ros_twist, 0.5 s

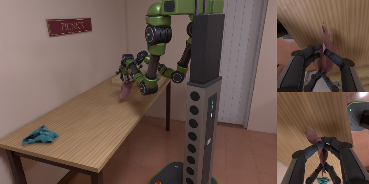R 566 -63 202, 4 11 -99, -100 -5 -4, 0, tips 0 -7 143, 12 7 145, -12 9 145. L 569 48 202, 3 -11 -99, 100 -8 4, 2, tips 0 9 144, 12 -10 145, -12 -9 145. Base. Camera -670 1197 726, 65 -68 -34, -73 -68 -3

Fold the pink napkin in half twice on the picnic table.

right_twist: {linear: {x: 0.027, y: -0.002, z: -0.052}, angular: {x: -0.01, y: -0.17, z: -0.02}}
right_gripper: {position: 0.000}
right_thumb: {thumb_x: 0.000, thumb_y: 0.000, thumb_z: 0.000}
right_index: {index_x: 0.000, index_y: 0.000, index_z: 0.000}
right_middle: {middle_x: 0.000, middle_y: 0.000, middle_z: 0.000}
left_twist: {linear: {x: 0.019, y: 0.001, z: -0.054}, angular: {x: 0.01, y: -0.18, z: 0.03}}
left_gripper: {position: 0.000}
left_thumb: {thumb_x: 0.000, thumb_y: 0.000, thumb_z: 0.000}
left_index: {index_x: 0.000, index_y: 0.000, index_z: 0.000}
left_middle: {middle_x: 0.000, middle_y: 0.000, middle_z: 0.000}
cmd_vel: {linear: {x: 0.000, y: 0.000}, angular: {z: 0.000}}
